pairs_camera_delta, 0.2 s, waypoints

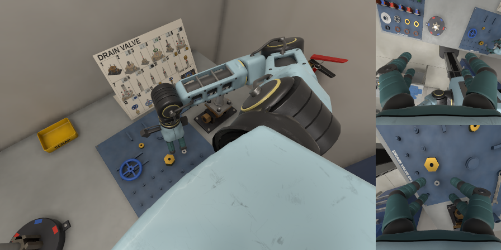R -51 59 616, 0 54 84, -38 -78 50, 44, tips 19 -30 131, 19 30 131, -19 30 131, -19 -30 131. L -417 89 48, 0 53 85, 61 -67 42, 100, tips 19 58 131, 19 -58 131, -19 -58 131, -19 58 131. Base. Head -52 58. Camera 669, 0 -53 -85

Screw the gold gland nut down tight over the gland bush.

R: position x=-22 y=+53 z=+27 rotation rx=+0.2 ry=-0.3 rz=+0.2 grip=+1 thumb thumb_x=+0 thumb_y=-1 thumb_z=+0 index index_x=+0 index_y=+1 index_z=+1 middle middle_x=+0 middle_y=+0 middle_z=+0 ring ring_x=+0 ring_y=+1 ring_z=+0 | L: position x=+0 y=+0 z=+0 grip=-1 thumb thumb_x=+0 thumb_y=+0 thumb_z=+0 index index_x=+0 index_y=+0 index_z=+0 middle middle_x=+0 middle_y=+0 middle_z=+0 ring ring_x=+0 ring_y=+0 ring_z=+0 | base forward=+0 left=+0 turn_left=+0.0 | head pan=+0.6 tilt=-0.2
